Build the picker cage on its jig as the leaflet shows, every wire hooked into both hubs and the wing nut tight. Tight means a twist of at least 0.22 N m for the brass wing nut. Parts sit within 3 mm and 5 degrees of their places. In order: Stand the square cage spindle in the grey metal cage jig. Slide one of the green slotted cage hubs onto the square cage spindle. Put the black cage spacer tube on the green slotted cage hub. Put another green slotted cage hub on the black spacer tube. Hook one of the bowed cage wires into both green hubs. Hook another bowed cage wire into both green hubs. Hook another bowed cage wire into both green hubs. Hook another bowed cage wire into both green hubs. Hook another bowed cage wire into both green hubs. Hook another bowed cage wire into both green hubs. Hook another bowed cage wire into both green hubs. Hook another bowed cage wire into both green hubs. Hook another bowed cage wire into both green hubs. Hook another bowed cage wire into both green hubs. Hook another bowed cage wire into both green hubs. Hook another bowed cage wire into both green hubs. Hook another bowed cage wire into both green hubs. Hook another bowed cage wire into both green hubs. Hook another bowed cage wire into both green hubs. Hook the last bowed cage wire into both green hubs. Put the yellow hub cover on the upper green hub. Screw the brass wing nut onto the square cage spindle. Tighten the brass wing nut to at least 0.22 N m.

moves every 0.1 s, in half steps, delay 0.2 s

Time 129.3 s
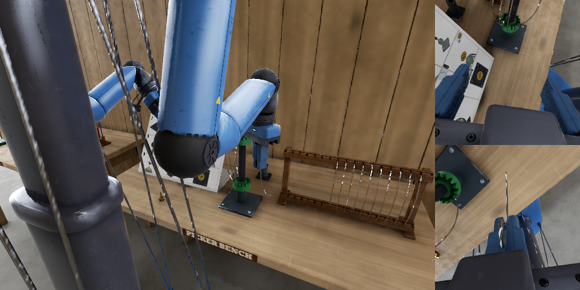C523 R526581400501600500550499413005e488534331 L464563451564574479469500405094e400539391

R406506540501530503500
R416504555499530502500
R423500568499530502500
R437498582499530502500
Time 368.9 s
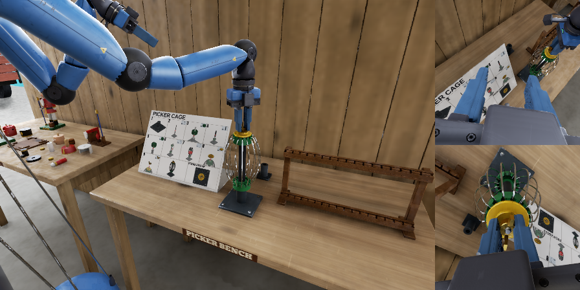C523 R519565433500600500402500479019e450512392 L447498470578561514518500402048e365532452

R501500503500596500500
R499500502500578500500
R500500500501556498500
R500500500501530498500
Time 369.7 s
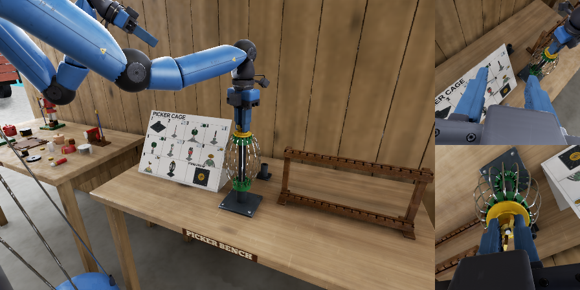C523 R519565433500600500431500573019e450512392 L447498471578561514518500402048e365532452

R500500500500500500535
hold
hold
hold
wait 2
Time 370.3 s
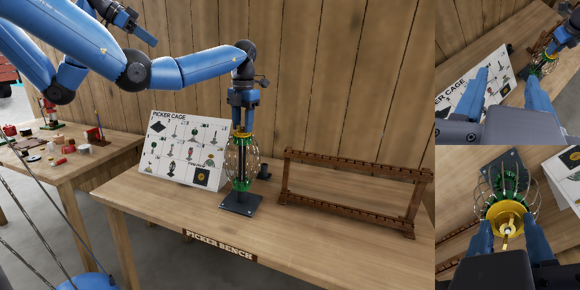C523 R519565433500600500431500573047e450512392 L447498471578561514518500402048e365533452

hold
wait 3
R500500500500488500500
R500498500500468500500
R500498500500442500500
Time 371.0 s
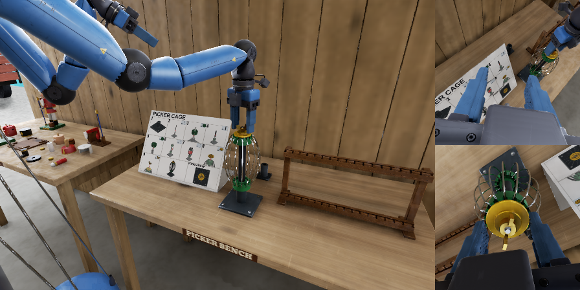C523 R519565433500600500430500572054e450512392 L447498471578561514518500402048e365532452

R500500500500418500500
R500500500500404500500
R498498499500400500500
R498500499500398500500
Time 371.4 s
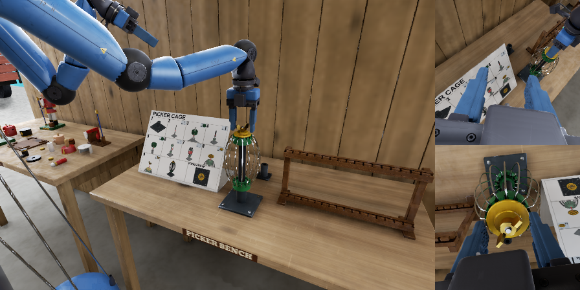C523 R519565433500600500404500528054e450512392 L447498471578561514518500402048e365532452

R500502500500398500500
R500500500500398500500
R500498500500400500500
R498498499500400500500
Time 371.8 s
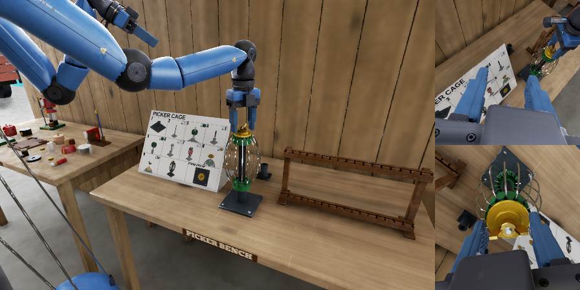C523 R519565433500600500412500452054e450512392 L447498471578561514518500402048e365532452

R498500499500398500500
R500500500500398500500
R500500500500398500500
R500498500500398500500
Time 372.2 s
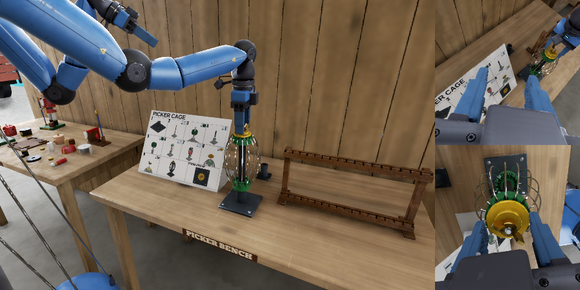C523 R519565433500600500471500404054e450512392 L447498471578561514518500402048e365532452

R500500500500398500500
R500500500500400500500
R500498500500400500500
R500498500500398500500
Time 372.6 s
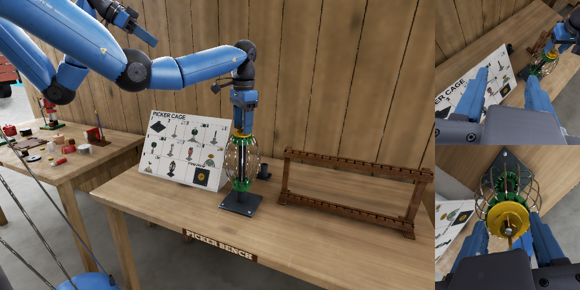C523 R519565433500600500548500412054e450512392 L447498471578561514518500402048e365532452

R498500499500398500500
R498500499500400500500
R500498500501400498500
R500498500501398498500
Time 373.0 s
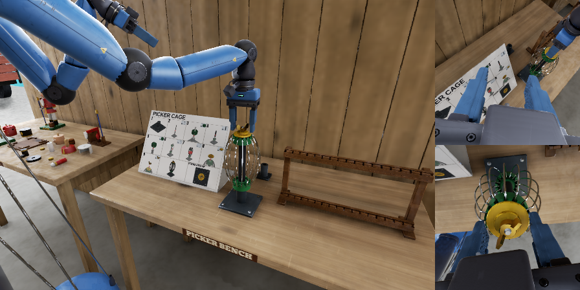C523 R519565433500600500596501472054e450512392 L447498471578561514518500402048e365532452

R500500500498398499500
R500500500498400499500
R500498500500400500500
R498500499500398500500
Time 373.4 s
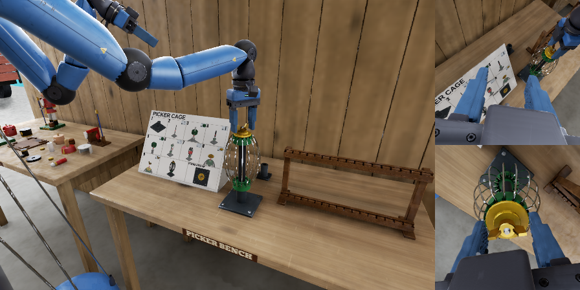C523 R519565433500600500588500547054e450512392 L447498471578561514518500402048e365532452

R501500498500398500500
R501500498500398500500
R498498499500400500500
R498500499500410500500
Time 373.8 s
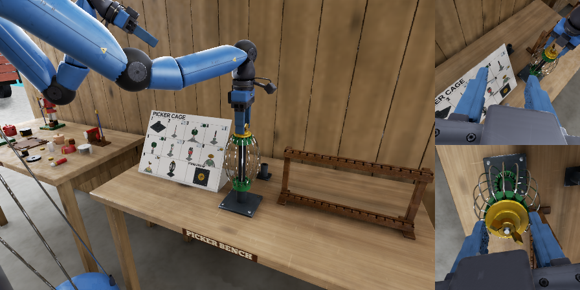C523 R519565433500600500529500596054e450512392 L447498471578561514518500402048e365533452

R500500500500430500500
R500498500500456500500
hold
hold
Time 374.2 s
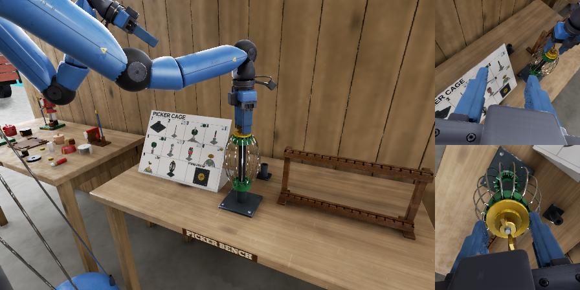C523 R519565433500600500469500595054e450512392 L447498471578561514518500402048e365532452

hold
R500500500500500500495
hold
hold
R500500500500500500495
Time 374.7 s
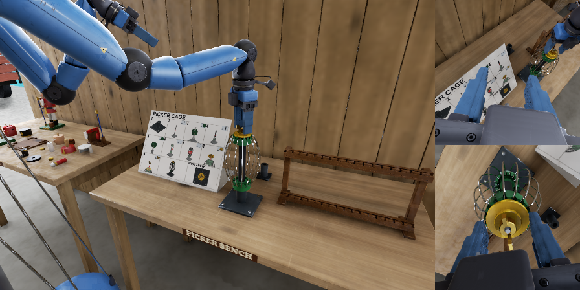C523 R519565433500600500465500594053e450512392 L447498471578561514518500402048e365532452

hold
R498498499500500500495
hold
R500500500500500500495
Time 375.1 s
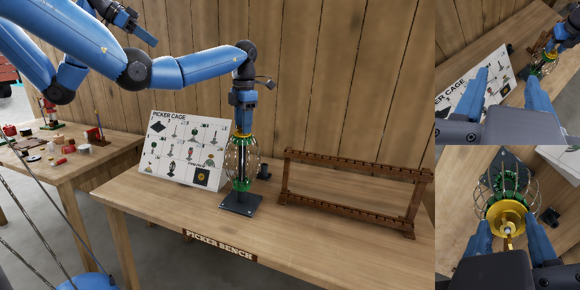C523 R519565433500600500465500594039e451512392 L447498471578561514518500402048e365532452

hold
R500498500501500498495
hold
R498500499500500500495
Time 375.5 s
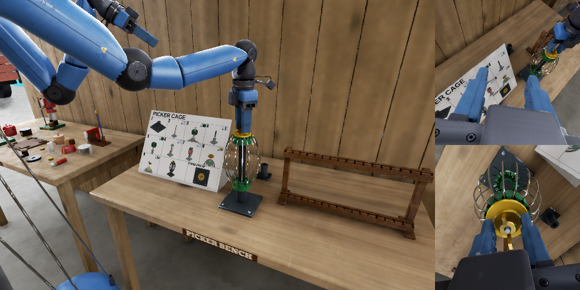C523 R519565433500600500465500594029e451512392 L447498471578561514518500402048e365532452

hold
R500498500500500500495
hold
R500498500500500500495
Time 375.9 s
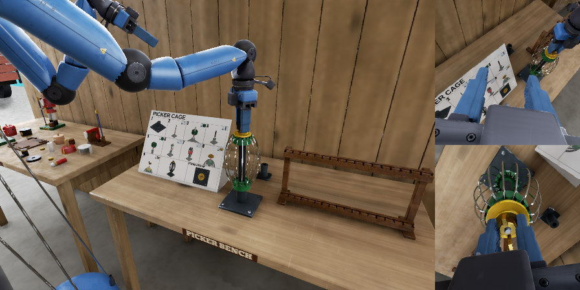C523 R519565433500600500465500594021e450512392 L447498471578561514518500402048e365532452

hold
R500498500500500500495
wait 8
R498500499500508500500
R498500499500522500500
R498500499500536500500
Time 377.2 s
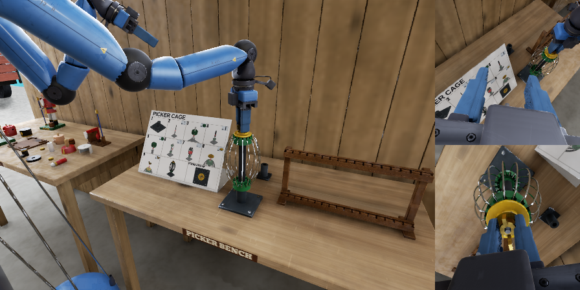C523 R519565433500600500465500594020e450512392 L447498471578561514518500402048e365532452

R500502500502546501500
R500500500502562501500
R500500500500586500500
R499500502500600500500
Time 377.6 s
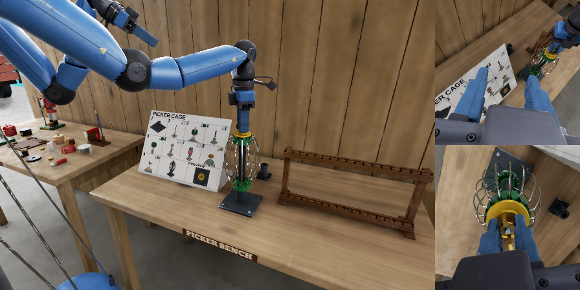C523 R519565433500600500490500599020e450512392 L447498471578561514518500402048e365532452

R500500500500604500500
R500500500500604500500
R500500500500604500500
R499500502502606501500
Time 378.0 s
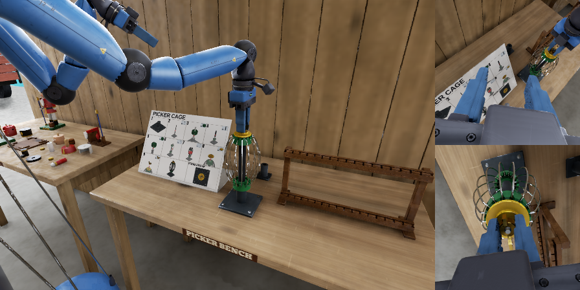C523 R519565433500600500558500581020e450512392 L447498471578561514518500402048e365533452

R501500503502606501500
R502500501500604500500
R500500500500604500500
R500500500500606500500
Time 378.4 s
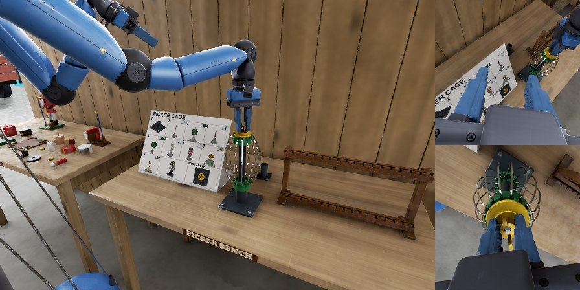C523 R519565433500600500599500514020e450512392 L447498471578561514518500402048e365533452

R499500502500606500500
R499500502500604500500
R500500500500604500500
R502500501502606501500
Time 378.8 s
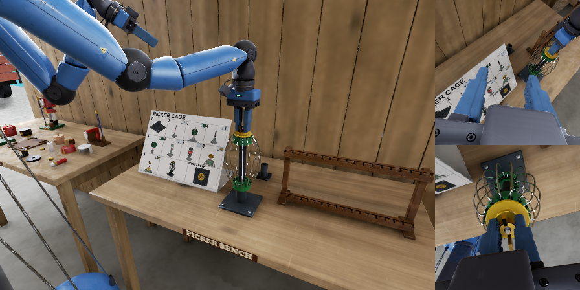C523 R519565433500600500578500438020e450512392 L447498471578561514518500402048e365532452

R500500500502606501500
R500500500500604500500
R500500500500606500500
R498500499500606500500
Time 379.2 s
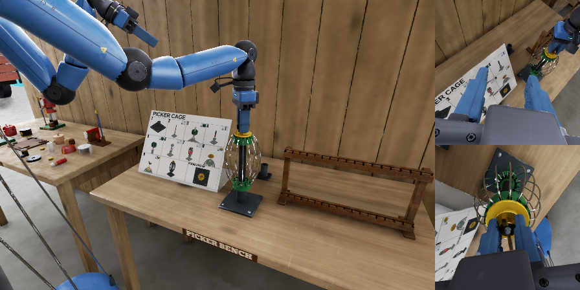C523 R519565433500600500509500400020e451512392 L447498471578561514518500402048e365532452

R498500499501604498500
R500500500500604500500
R500500500500606500500
R500500500500606500500
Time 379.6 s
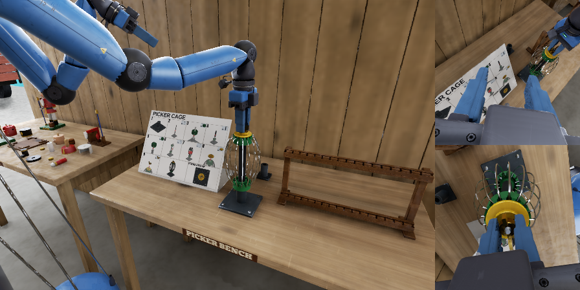C523 R519566433500600500434500425020e450512392 L447498471578561514518500402048e365532452

R500498500500604500500
R500498500500604500500
R500498500501606498500
R498498499501594498500
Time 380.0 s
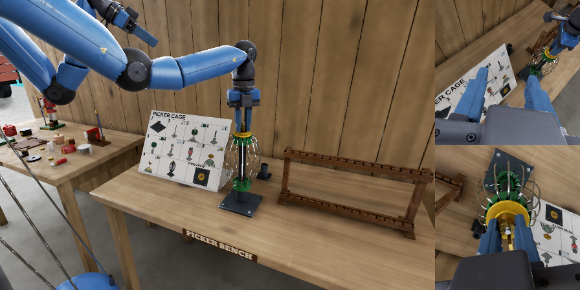C523 R519566433500600500400500496020e450512392 L447498471578561514518500402048e365533452

R498498499500572500500
R501498498500544500500
R500498500500520500500
hold
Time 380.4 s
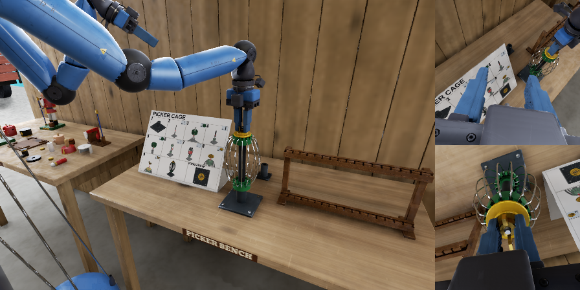C523 R519566433500600500421500561020e450512392 L447498471578561514518500402048e365532452

hold
R500498500500498500534
hold
hold
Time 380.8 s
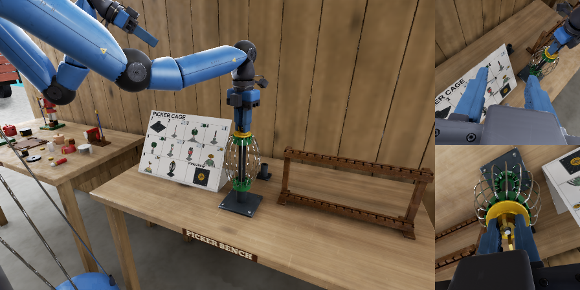C523 R519566433500600500427500568020e450512392 L447498471578561514518500402048e365532452

hold
hold
hold
hold
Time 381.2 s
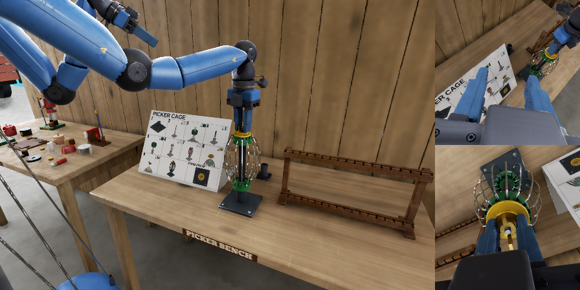C523 R519565433500600500426500567031e450512392 L447498471578561514518500402048e365532452

hold
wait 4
R499500497500498500500
R498500499500478500500
R500498500500454500500
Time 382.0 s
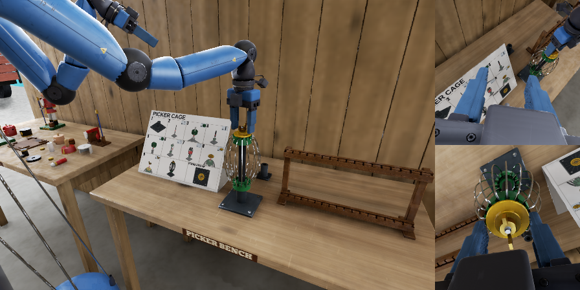C523 R519565433500600500426500567054e450512392 L447498471578561514518500402048e365533452

R500498500500428500500
R500500500500408500500
R500500500500400500500
R500498500500398500500
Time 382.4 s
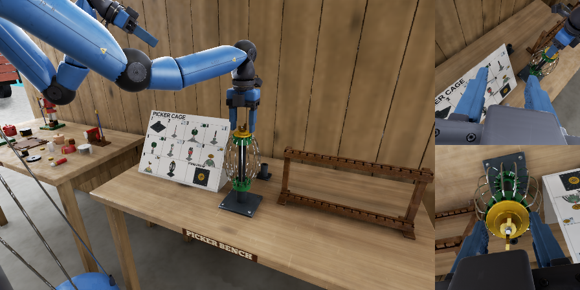C523 R519565433500600500408500539054e450512392 L447498471578561514518500402048e365532452

R500498500500396500500
R500500500500396500500
R498500499500398500500
R498500499500398500500
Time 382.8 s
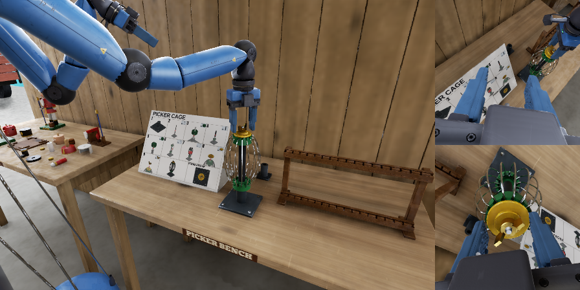C523 R519565433500600500407500462054e450512392 L447498471578561514518500402048e365532452

R499498502500398500500
R499498502500398500500
R500498500500396500500
R500500500500396500500
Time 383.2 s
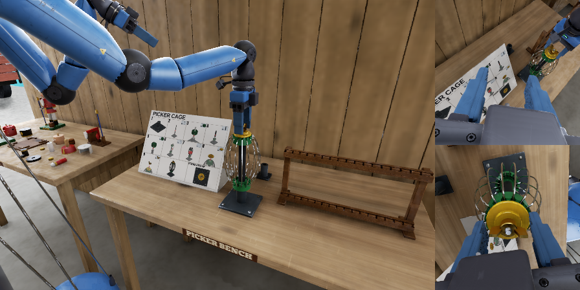C523 R519566433501600500462500408054e450512392 L447498471578561514518500402048e365532452

R500500500500398500500
R500500500500398500500
R500500500500398500500
R498500499498402499500
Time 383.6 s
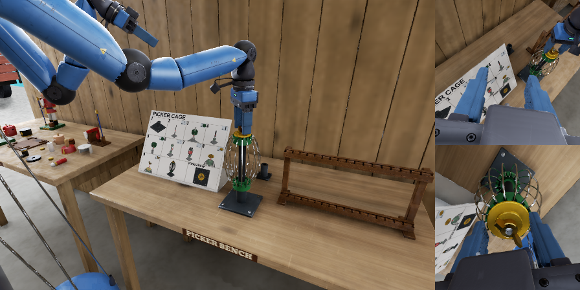C523 R519566433500600501540500408054e450512392 L447498471578561514518500402048e365532452

R499498497498418499500
R500498500500442500500
R500500500500470500500
R500500500500490500500
